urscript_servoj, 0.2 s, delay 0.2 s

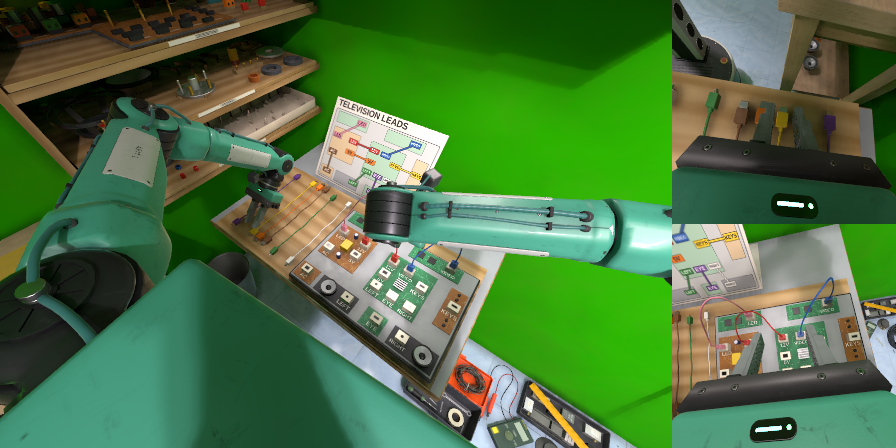R joints 90 1 -100 107 50 -97 -66, 521 106 249, 63 -7 -77, -10 -99 0, 55. L joints 83 57 -125 70 105 -96 3, 445 562 63, -71 7 -70, 10 99 -1, 24. Torso joints 761. Base. Head 32 50. Camera 121 45 707, 54 34 -77, 53 -85 0
servoj([1.5657, 0.0182, -1.7504, 1.8752, 0.8736, -1.6848, -1.1552]) # right
rq_move(127) # right
servoj([1.4542, 0.9882, -2.1818, 1.2151, 1.8397, -1.6837, 0.0521]) # left
rq_move(199) # left
set_torso([0.761])
set_base([0.000, 0.000, 0.0000])
set_head([0.5603, 0.8685])

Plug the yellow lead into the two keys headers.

servoj([1.3921, 0.9149, -2.1911, 1.1044, 1.8646, -1.7460, 0.0111]) # left
set_base([0.000, 0.000, 0.0001])
set_head([0.5597, 0.8672])
